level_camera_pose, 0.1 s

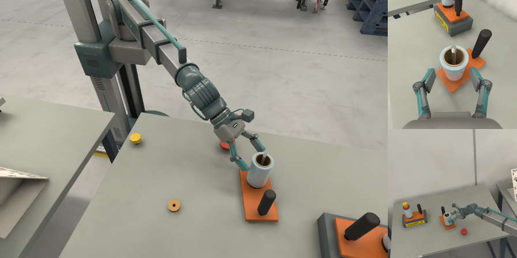R 165 543 393, 62 60 -51, -64 0 -77, 74. Camera 644, 0 73 68, 100 0 0
R541636348562560449436500423074

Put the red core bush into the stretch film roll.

R533637362562559449437500423078
